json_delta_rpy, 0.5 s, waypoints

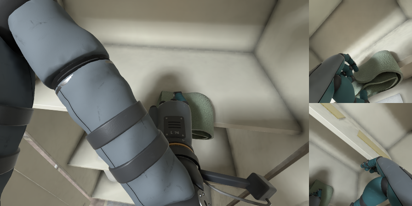R 291 -36 1314, 32 -8 -94, 94 -6 33, 96, tips 15 -12 123, 21 106 124, 4 106 125, -13 107 122, -28 104 102. L 372 -7 968, 58 6 -81, -81 -9 -58, 30, tips 16 -16 107, 16 -78 108, 6 -43 74, -10 -40 66, -22 -40 59. Camera 134 10 1264, 70 9 -71, 13 -99 0

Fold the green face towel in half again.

{"right": {"position": {"x": 0.2, "y": 0.0, "z": -0.1}}, "left": {"position": {"x": -4.5, "y": -0.2, "z": 0.1}, "rotation": {"roll": 0.3, "pitch": -2.4, "yaw": 0.5}, "thumb": {"thumb_x": -0.3, "thumb_y": 0.3, "thumb_z": -0.5}, "index": {"index_x": -0.1, "index_y": 0.2, "index_z": -0.1}, "middle": {"middle_x": 0.0, "middle_y": 0.0, "middle_z": 0.1}, "ring": {"ring_x": -0.1, "ring_y": -0.1, "ring_z": 0.2}, "little": {"little_x": 0.3, "little_y": 0.0, "little_z": -0.5}}}
